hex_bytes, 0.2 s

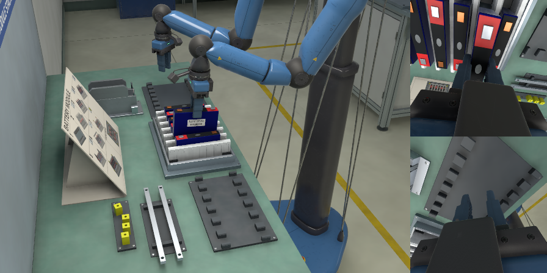R -168 777 1790, 0 100 0, 53 0 85, 28. L -29 739 1339, -8 100 -2, 24 0 -97, 26. Base. Camera 895, 0 53 85, 100 0 0

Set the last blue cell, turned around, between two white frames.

800800800800800800B4380E8018D4800800800D66800800800
